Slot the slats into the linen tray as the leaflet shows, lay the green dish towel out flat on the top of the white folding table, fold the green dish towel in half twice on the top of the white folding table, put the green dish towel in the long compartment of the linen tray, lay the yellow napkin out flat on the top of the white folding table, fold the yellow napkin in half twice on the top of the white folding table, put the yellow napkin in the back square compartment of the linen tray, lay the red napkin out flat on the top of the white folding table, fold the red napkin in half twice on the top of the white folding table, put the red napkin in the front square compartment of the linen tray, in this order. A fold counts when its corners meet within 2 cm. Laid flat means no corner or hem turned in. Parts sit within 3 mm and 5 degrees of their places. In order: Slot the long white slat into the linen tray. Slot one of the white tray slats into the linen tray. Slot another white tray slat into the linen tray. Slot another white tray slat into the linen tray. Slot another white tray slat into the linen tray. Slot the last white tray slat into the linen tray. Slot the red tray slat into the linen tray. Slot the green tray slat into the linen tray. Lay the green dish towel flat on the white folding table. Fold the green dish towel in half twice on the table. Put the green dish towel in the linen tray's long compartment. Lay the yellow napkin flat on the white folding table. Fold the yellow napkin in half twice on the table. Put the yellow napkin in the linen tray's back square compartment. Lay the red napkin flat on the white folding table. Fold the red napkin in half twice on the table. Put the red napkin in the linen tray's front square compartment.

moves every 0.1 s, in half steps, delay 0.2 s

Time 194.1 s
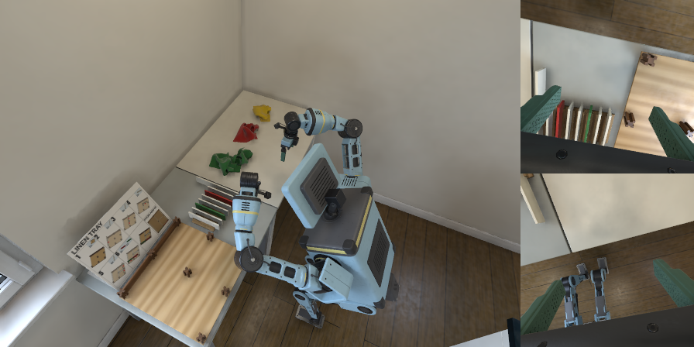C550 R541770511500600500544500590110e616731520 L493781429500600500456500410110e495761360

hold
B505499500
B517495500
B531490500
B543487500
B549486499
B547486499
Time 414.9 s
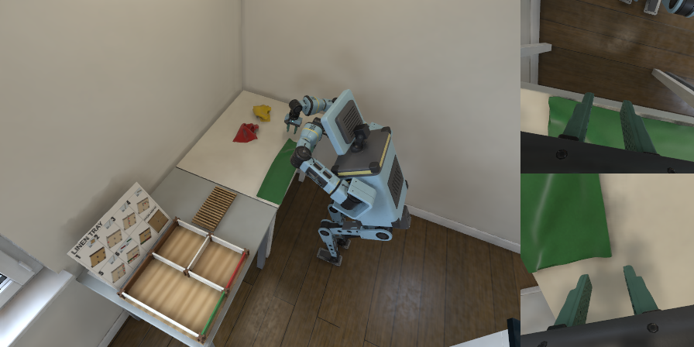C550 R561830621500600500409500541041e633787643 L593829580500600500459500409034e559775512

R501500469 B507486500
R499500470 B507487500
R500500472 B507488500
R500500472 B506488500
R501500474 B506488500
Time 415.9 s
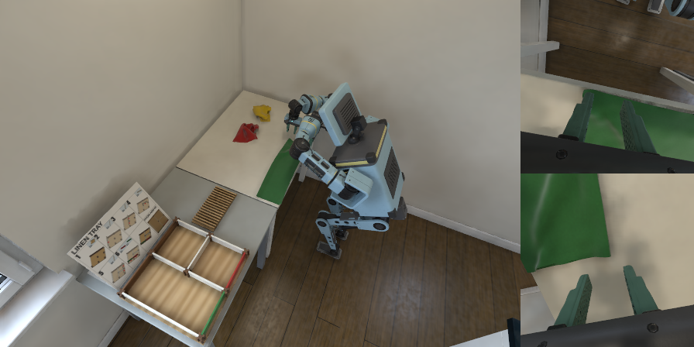C550 R561830621500600500409500541041e628788655 L593829596500600500459500409034e559775527

R501500486 B503493500
R502498487 B503494500
R501498490 B503495500
R498500492 B502496500
R499500494 B501497500
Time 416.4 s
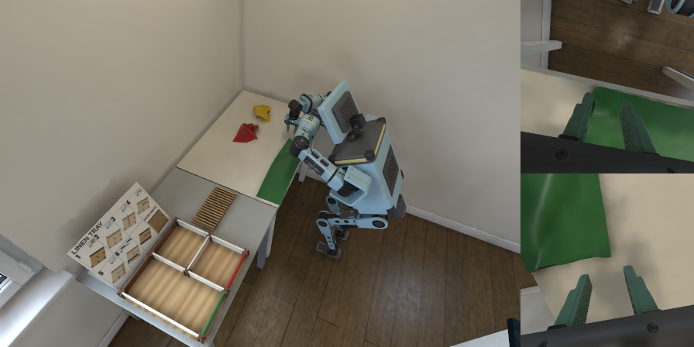C550 R561830621500600500409500541041e627787658 L593829600500600500459500409034e559775531

R501500495
hold
hold
hold
hold
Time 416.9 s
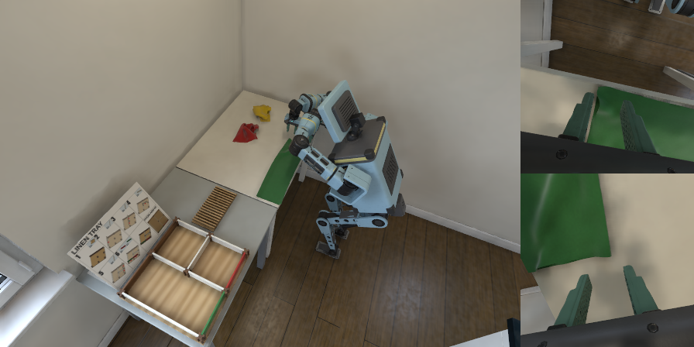C550 R561830621500600500409500541041e627787659 L593829601500600500459500409034e559775531

R499516498500500500494 L495516503498500501500
R495532496500500500487 L490534506495500503500
R494542497 L488546507490500503500
R494542497 L488548507490500503500
R496536498 L490542506493500504500
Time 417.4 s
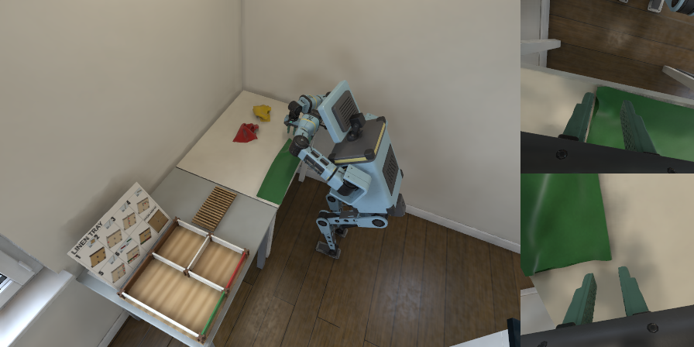C550 R560834620500600500409500541028e626790659 L591834602499600497459497409034e560778534

R497526499 L493532504
R499522498 L498526504498500501500
R500520500500500500503 L499522503
R500518500 L501522502
R500518500500500500495 L502520499
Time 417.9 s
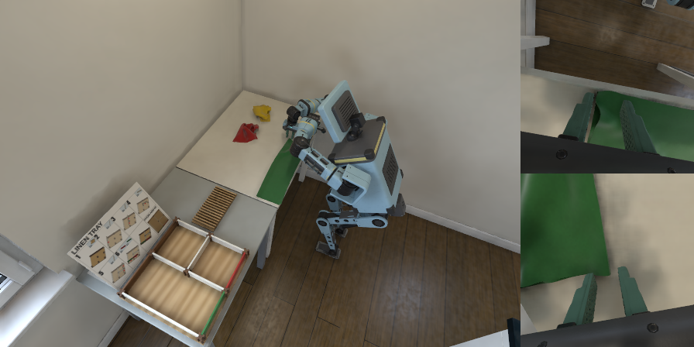C550 R559843620500600500409500541028e626794658 L589844603497600492459492409034e562783537

R500512500
L499504498
hold
hold
hold
hold
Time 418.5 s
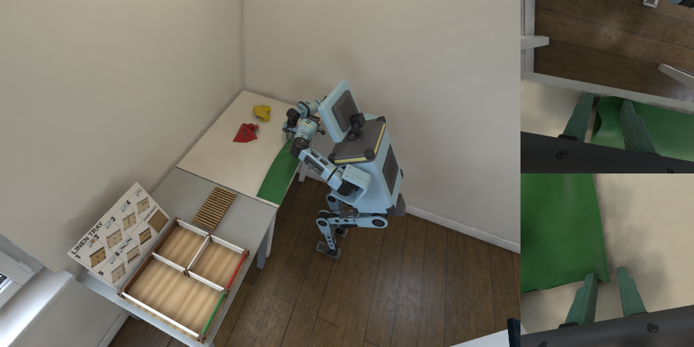C550 R559846620500600500409500541025e626795658 L589847603497600493459492409034e561784537

R500500500500500500503 L498504497500500500495
R502500499500500500494 L497504495498500501490
R503500498 L496504493498500501500
R503500498500500500489 L496504493500500500490
R503500498 L495504491498500501490
R502500496500500500496 L499504494498500501497
R503502498 L499504494
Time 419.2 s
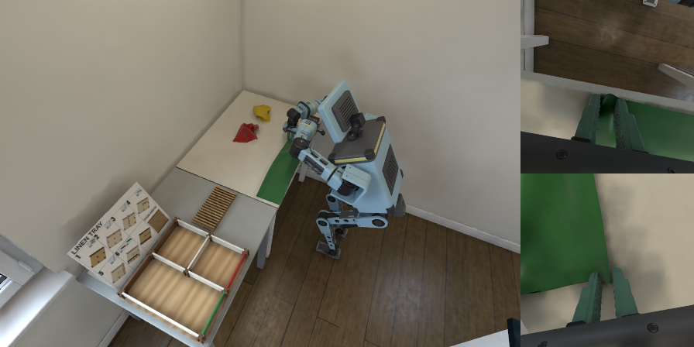C550 R560846619500600500409500541015e626795659 L589847602497600493459492409015e560784535

R503502498500500500496 L497504495499500498495
L496502493
R502500499500500500497 L496502493500500500497
R503500498 L496502493
R503500498500500500504 L497502495500500500504
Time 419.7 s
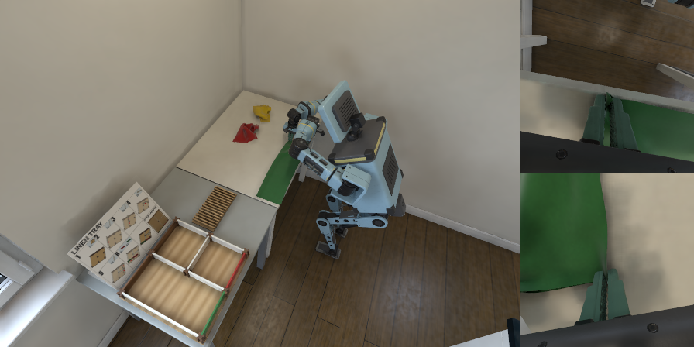C550 R561846619500600500409500541002e626795659 L588847601497600492459492409003e559783534

hold
hold
R500500500500500500495 L499502498499500498495
hold
L501500497500500500500
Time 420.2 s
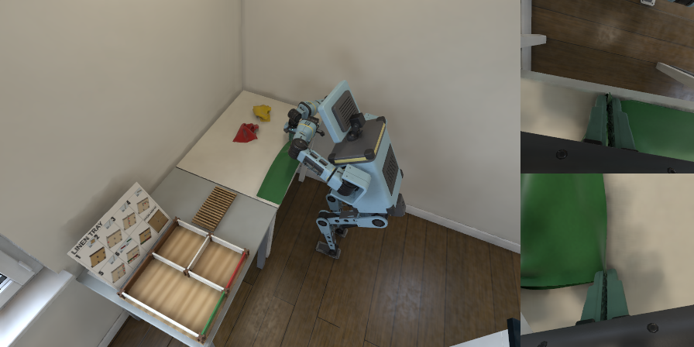C550 R561846618500600500409500541003e627795659 L587847600496600493459492409003e559783534

hold
hold
hold
hold
L500500500
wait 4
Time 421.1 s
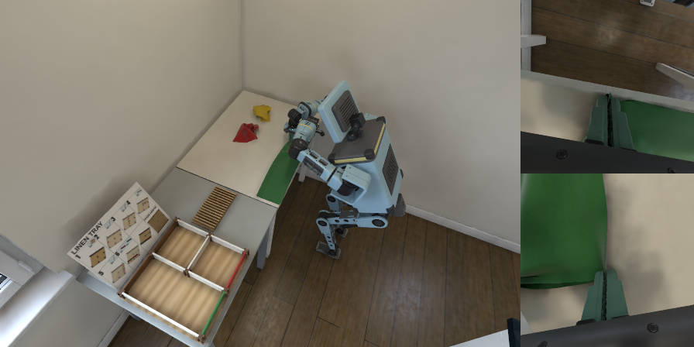C550 R561846618500600500409500541002e627795659 L587846600497600493459492409002e559783533

L502500499
hold
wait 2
R496490493 L498490492503500501500
R492480486e488482491 L495480487505500501500
R489476481 L493474481507500500500
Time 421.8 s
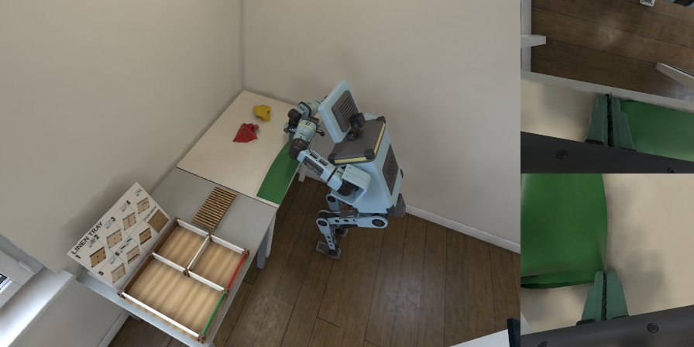C550 R561845618500600500409500541002e626795659 L587846599496600493459492409002e558783533

R488476479 L493472481505500501500
R487474478 L492472482505500501500
R487472478 L492474482505500501500
R489474481 L493476483505500501500
R491480484 L495478487505500501500e492478479
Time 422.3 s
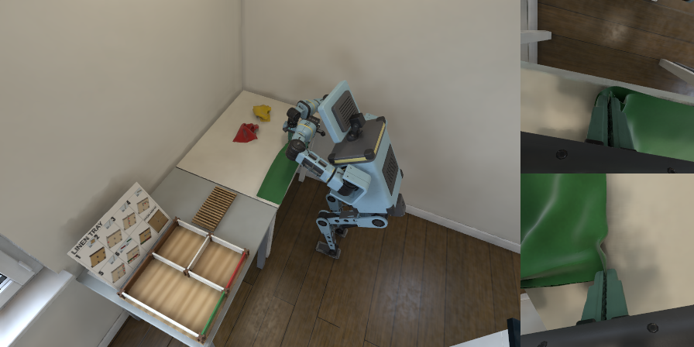C550 R558838612501600500409501541002e622791655 L585838594494600500459498409002e554778525

R495488491 L498488492
hold
L500500500
hold
R497500499 L501498497
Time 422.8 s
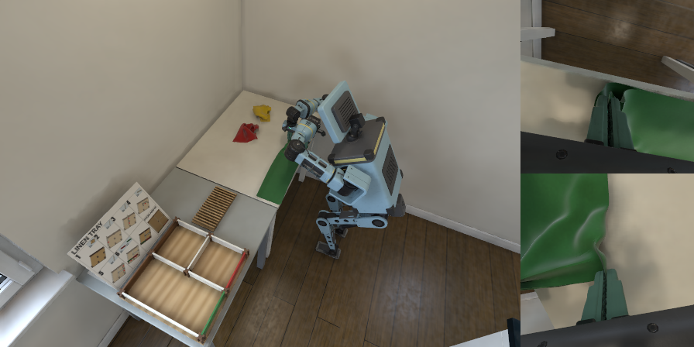C550 R557835609500600500409500540002e620790653 L584835592494600502459499409002e553775522

R494492490e495488491 L497488490501500502500
R488480479 L492478479
R483470471 L489470469501500502500
R481466463 L485464462502500503500
R479458459 L483456459
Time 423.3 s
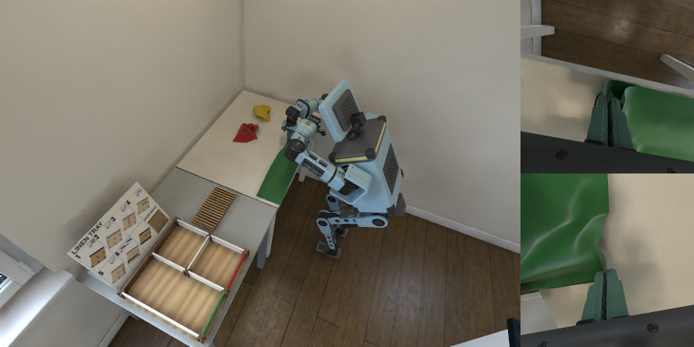C550 R555831605501600500409501540002e617787650 L583831588492600503459499409002e551772518

R477458460 L485454458502500503500
R478458462 L485454462
R481458463 L486456464499500503500
R484466468 L489464469499500503500
R488476475 L491472477501500502500
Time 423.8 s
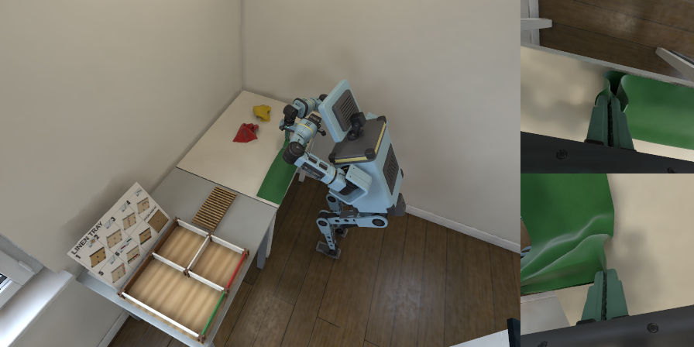C550 R550820594501600500409501540002e610781640 L578819578488599505459500409002e548765507

R492488486 L496486486
R496496498
hold
hold
L502498499
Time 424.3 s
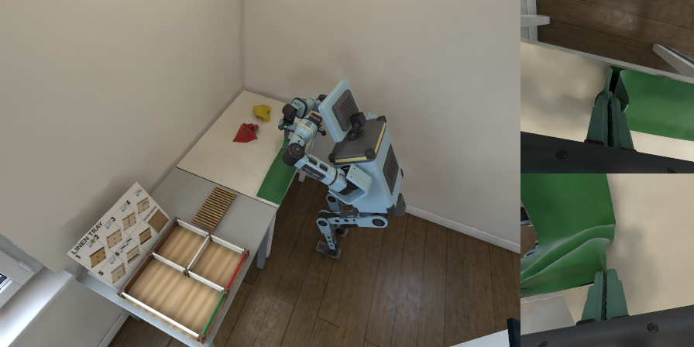C550 R549816591501600500409501540002e608779636 L576816575487599505459500409002e548764503

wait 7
B500501500
B500505500
B500509500
B499513500
B499518500
B499521500
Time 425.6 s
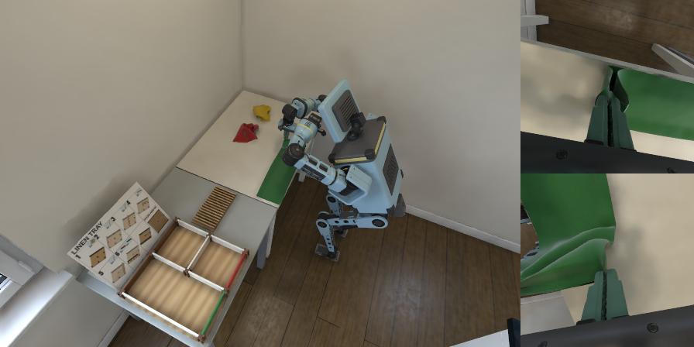C550 R547816588501600500409501540002e607779633 L575816572487599505459500409002e546763500

B499524500
B499528501
B499531501
B498532500
B498534500
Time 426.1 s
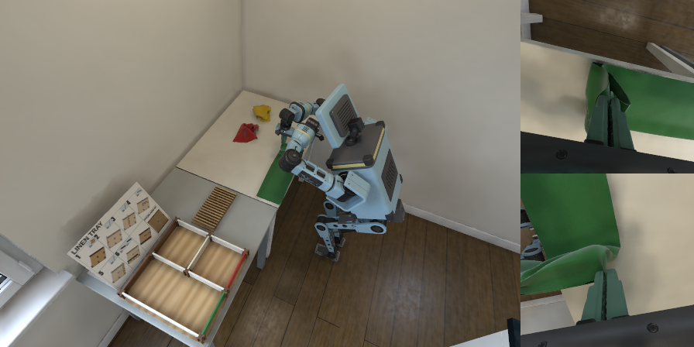C550 R542816576501600500408501540002e601779620 L570816560487599505459500409002e541763487

B498536500
B499537500
B499537500
B498536501
B498536501
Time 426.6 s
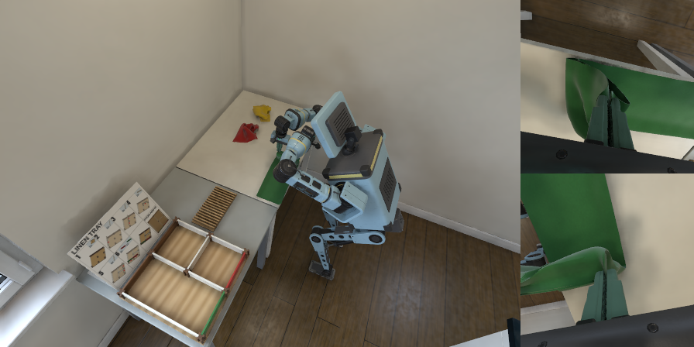C550 R534816558501600500408501540002e593779602 L562816542487599505459500409002e533763469

R498500501 B499535500
B499534500
B498532500
B498530500
B499527500
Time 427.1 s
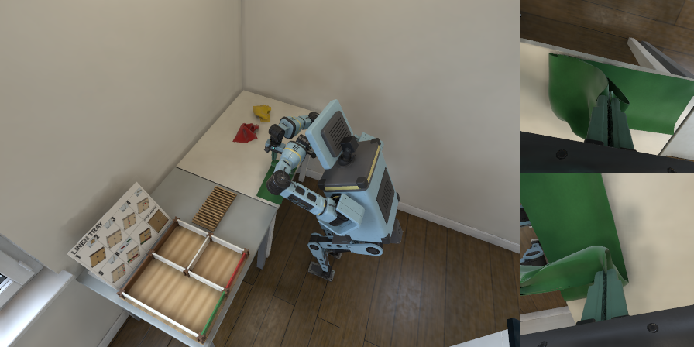C550 R526816540501600500408501540002e585779584 L554816524487599505459500409002e525763451

B499523501
B499519501
B499516500
B500512500
B500508500
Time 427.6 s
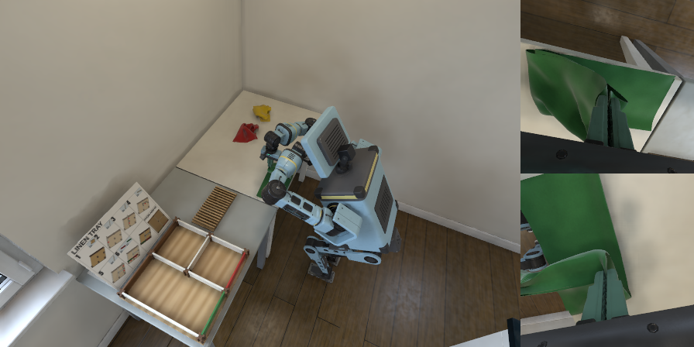C550 R521816527501600500408501540002e580779572 L549816511487599505459500409002e520763439

B500504500
hold
hold
hold
hold
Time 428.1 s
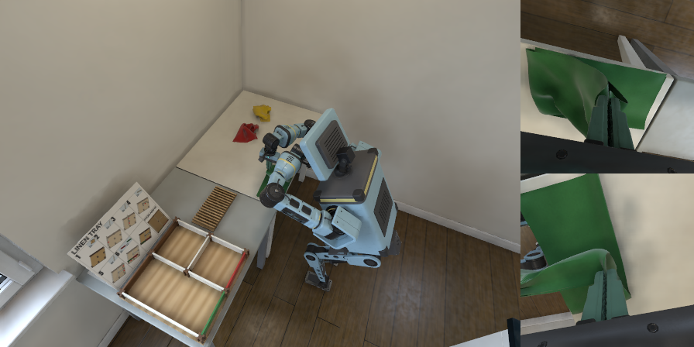C550 R520816525501600500408501540002e579779570 L548816509487599505459500409002e519763437

R500500500500500500500 L500500500
Re497512499 Le500500500
Re495528499
Re489538493
Re490540492
R497502499e492536491
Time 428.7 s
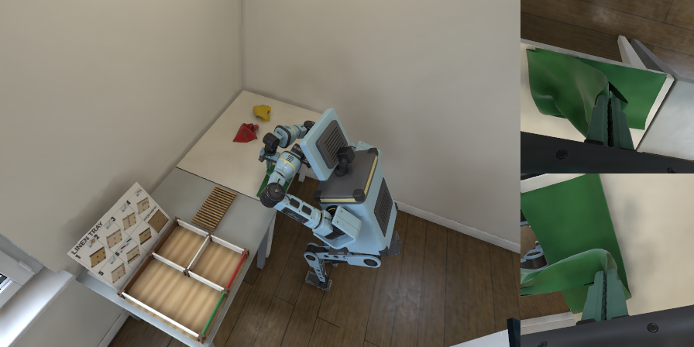C550 R520816524501600499408501540002e578784570 L548816509487599505459500409002e519764437

R495512491 L498512492505500497500
R490524478504500500500e491500484 L493524481510500494500
R485534467506500499500e489488477 L489532474516502491500
R483536463506502499500 L487536470518502492500
R482536462504502500500 L486538469518502492500
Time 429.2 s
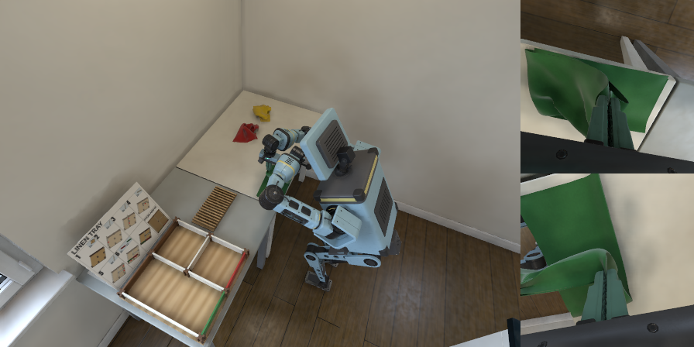C550 R518820521502600501408501540002e575787565 L546819506490599511459506409002e516768430

R482540462504500500500 L488540468517502490500
R482536462504500500500 L488536468519502489500
R482536462504500500500 L487536466519502489500
R482534462504500500500 L486536464515502489500
R482532462e485504458 L486536464510502489500
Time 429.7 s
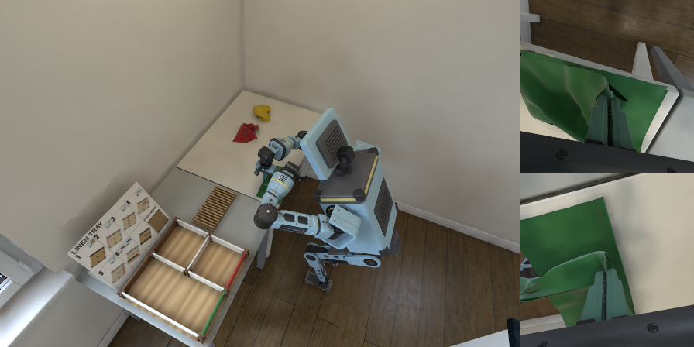C550 R514830511503600506409501541002e570791554 L543829498499596528459525413002e512780410

R481530460503500501500 L483534463510502489500
R481526460504500500500 L484532461510502489500
R483524463 L485526462509500492500e516522433
R485524470 L486522469508500493500
R490516483500502500500e496514473 L493514483504502495500
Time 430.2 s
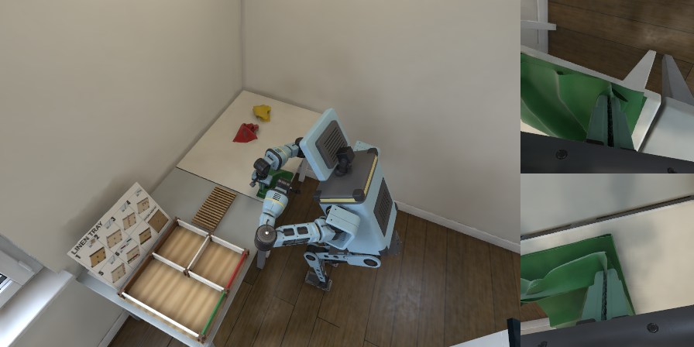C550 R509838499504599509408500540002e567792541 L538839487508592538460538417002e514790390

R496506493 L497506495
hold
hold
hold
hold
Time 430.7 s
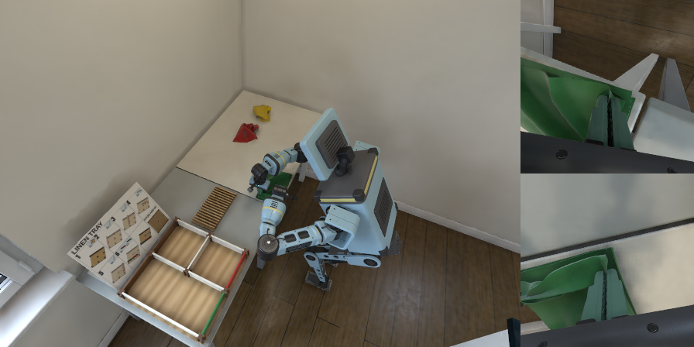C550 R508841496505599509409500541002e566794537 L537841484510591541461541418002e515792386

R500500504 L502500503 B500501500
R502500508 L504500507 B500503500
R504500511 L506500510 B500506500
R506500515 L508500514 B500509500
R508500518 L511500519 B500511500
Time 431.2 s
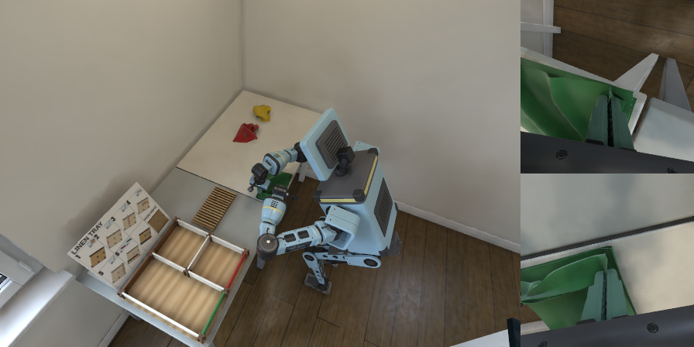C550 R508841497504599509409500541002e566794538 L537841485510591541461541418002e514792387

R510500522 L513500522 B500512500
R512500525 L514500524 B500514500
R513500527 L514500524 B500515500
R512502525 L512500525 B500515500
R512500525 L512500525e494494529 B500514500
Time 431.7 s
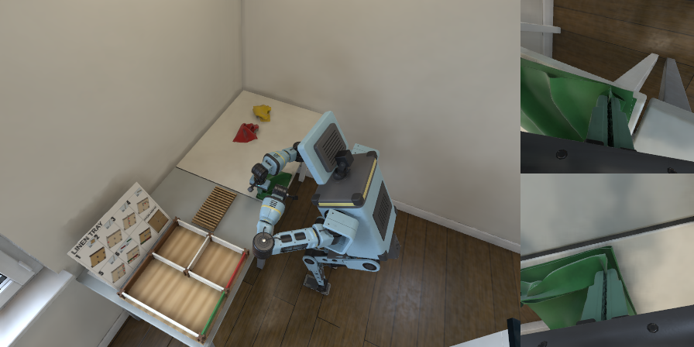C550 R508841496504599509409500541002e564795540 L537841484510591541461541418002e509792388

R511500526 L514500524 B500513500
R511500523 L513498522 B500512500
R509500520 L511500519 B500511500
R507500517 L509500516 B500509500
R505500513 L507500512 B500507500
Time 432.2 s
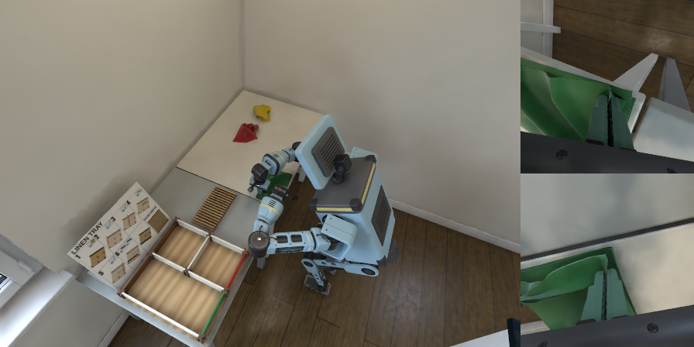C550 R508841496505599509409500541002e563797541 L537841484510591541461541418002e504791389

R502500508
B500501500
R501500502
hold
hold
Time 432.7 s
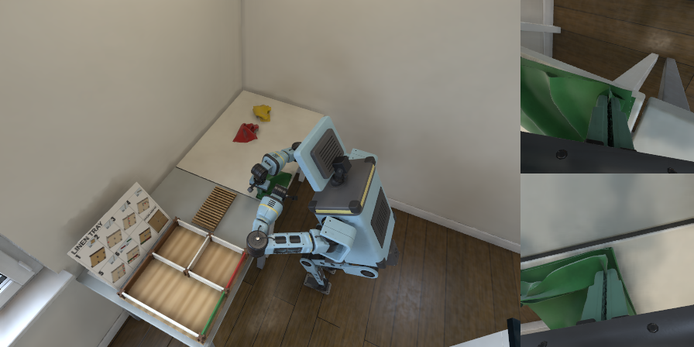C550 R508841496505599509409500541002e563797541 L537841484510591541461541418002e503791390

R500500500500500500514 L500500500
R500498500500500500513
R500496500500500500525e501486502
R500492500
R500490500500500500520e499482503
R500488500
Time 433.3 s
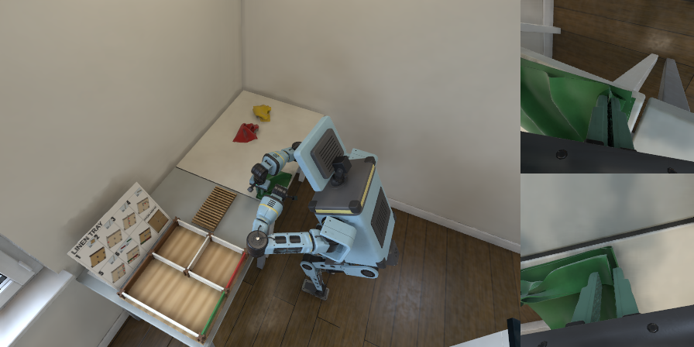C550 R508840496505599509409500541016e563795541 L537841484510591541461541418002e503791390

R500482500
R500480500e502482499
R500484500
hold
hold
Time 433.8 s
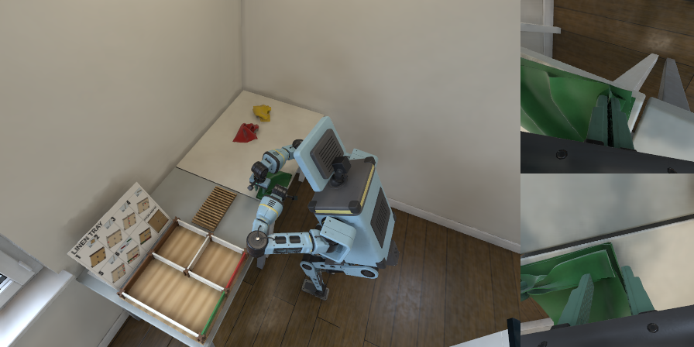C550 R508836496505599509409500541036e563790541 L537841484510591541461541418002e503791390

R500498500
R500498500
hold
hold
R499500498500484500504
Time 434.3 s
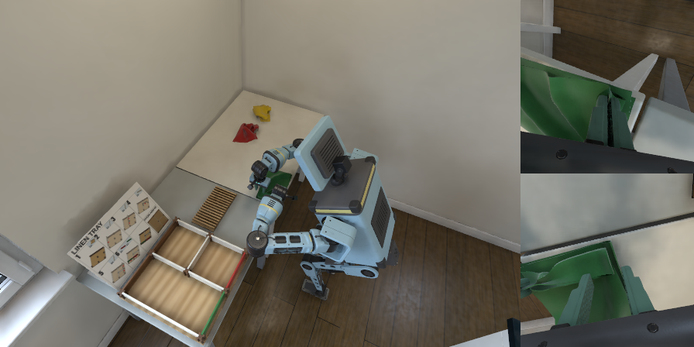C550 R508835496505599509409501541036e563790541 L537841484510591541461541418002e503791390

R497498499497468499503
R497496499496464498500e502492503
R497496502496464498500
R497496499497464499500
R497498499497464499503
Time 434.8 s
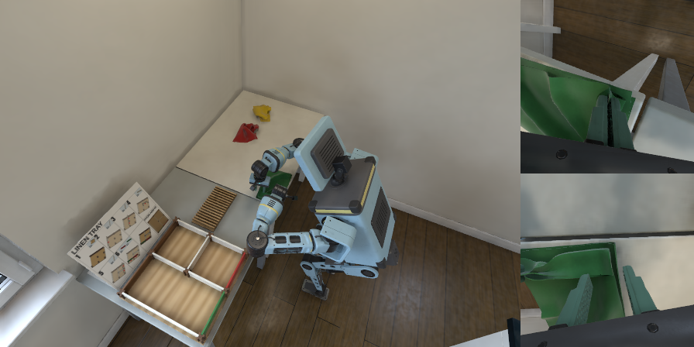C550 R507834496504600508401502516039e563789541 L537841484510591541461541418002e503791390

R497498499497464499500
R498498501496464498504
R500498500496464498500
R499500498497464499500
R499500498497464499500
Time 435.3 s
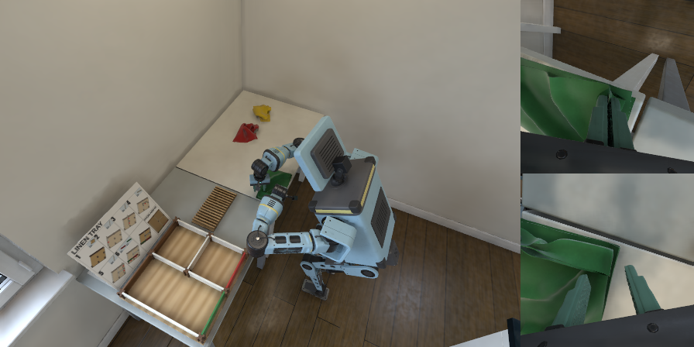C550 R506834496503600506402504481044e564790542 L537841484510591541461541418002e503791390

R497500499497464499500
R498498501497464499500e502494503
R500498500497464499503
R501500497498464501500
R501502497497466499500
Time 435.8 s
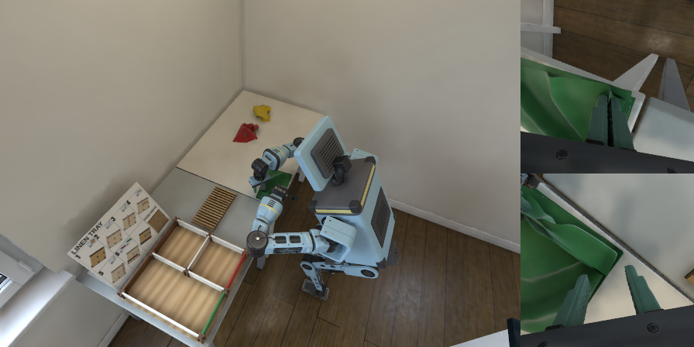C550 R506833496502600504414504448047e564789543 L537841484510591541461541418002e503791390

R500502500497466499500
R500502500498464501500
R500500500498464501500
R500500500497464499503
R500502500496464500500
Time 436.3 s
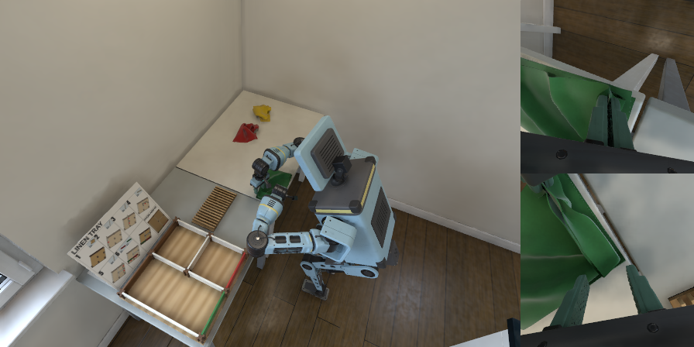C550 R506834495500600502437502422047e564790544 L537841484510591541461541418002e503791390

R500506500496466500500
R502514499498476501500e500502504
R502522499500488500500
R502526499
R499528498
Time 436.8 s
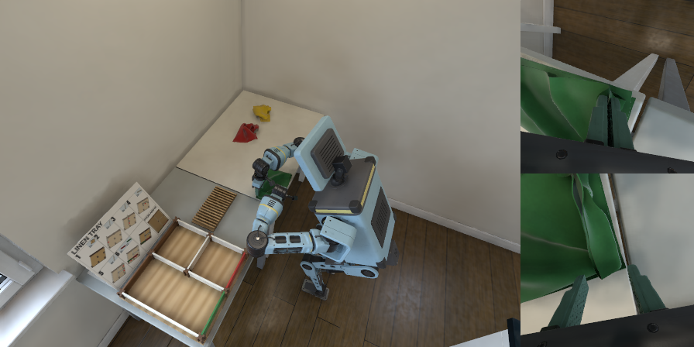C550 R506837495500600500459500409050e565792545 L537841484510591541461541418002e503791390

R499518498
hold
hold
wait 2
R498500497500500500492
R496498493500500500484
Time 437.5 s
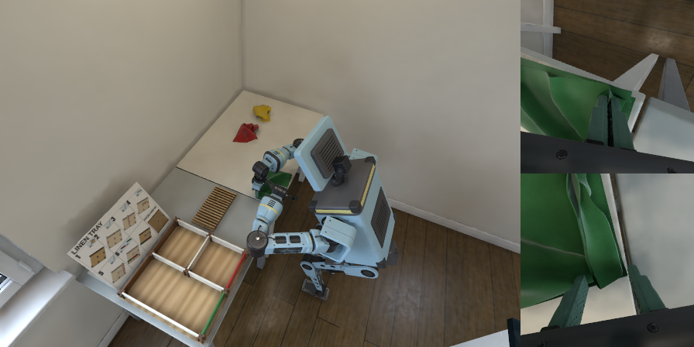C550 R506841495500600500459500409050e565794545 L537841484510591541461541418002e503791390

R496498493
R498498492500500500491
R499498494
R497498495500500500490
R495498496500500500490
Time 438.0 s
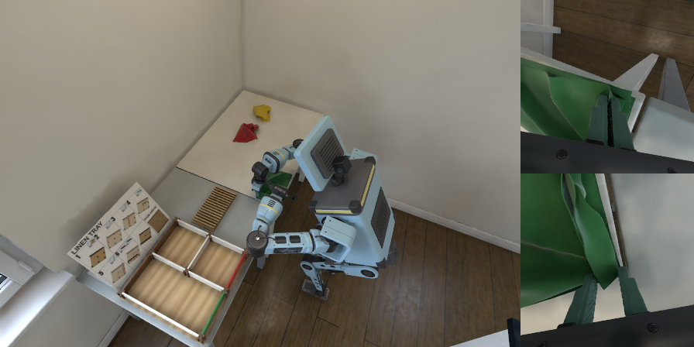C550 R506840493500600500459500409026e564794543 L537841484510591541461541418002e503791390

R496498493500500500492
R498498492500500500492
R496498493
R495498496500500500497
R497498495
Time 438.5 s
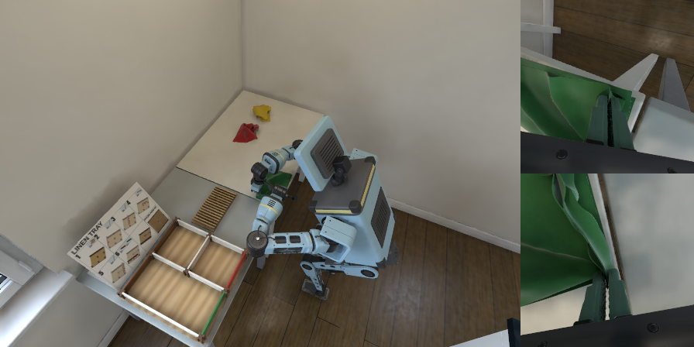C550 R505840492500600500459500409006e563793541 L537841484510591541461541418002e503791390

hold
R499500498500500500504
R498500501500500500495
R500500500
hold
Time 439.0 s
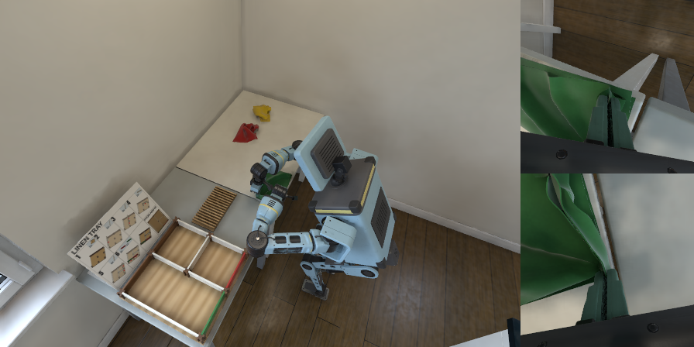C550 R504839491500600500459500409004e563793540 L537841484510591541461541418002e503791390

hold
hold
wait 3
R501484506499500503500 L503484505503500501500
R505464513 L504466511
R508444521499500503500 L507452517505500501500
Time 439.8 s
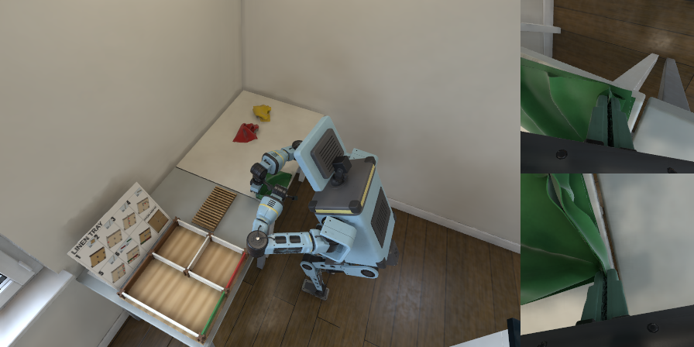C550 R504838491500600500459500409003e563793541 L537840484510590542461542418002e503791390

R510436524499500503500 L508442518507498500500
R510428524500500504500e513458522 L509434520507498500500
R508428525500500504500 L512432521507500500500
R509426527 L513430522510500501500
R509428527499500503500 L514430524510500501500
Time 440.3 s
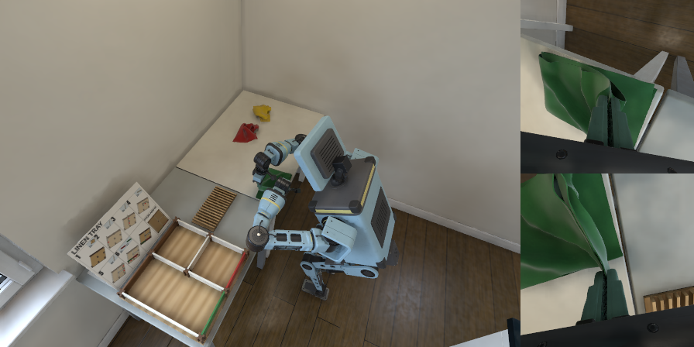C550 R507820498496600500459498409003e566783546 L539823490509588547461546420002e504783394

R510428533500500504500e525440523 L516434528507500500500e506460522
R513432541500500504500 L517438534507500500500
R516436546500500504500e533446529 L520440539509500499500
R518444550500500504500 L522444542508500498500
R521448552500500507500e538466538 L524446546508500498500
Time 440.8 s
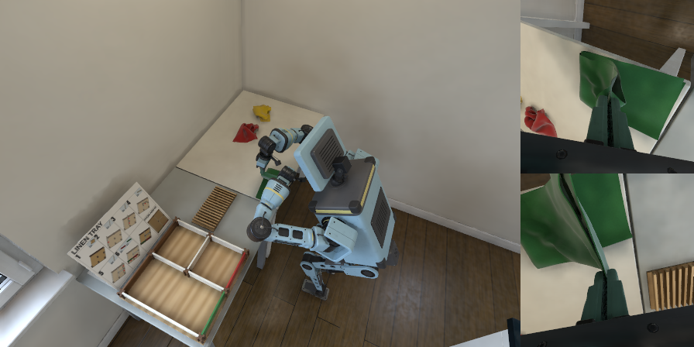C550 R510801507493600500459497409003e572770553 L543805498507584554461552424002e505773401

R524452558 L526448548508502498500
R524452560500500504500 L526448552508502498500
R523454559500500504500 L525452555506500499500
R523458559501500506500 L528454556508500498500
R522460561501500506500 L528458556508502498500e521472548
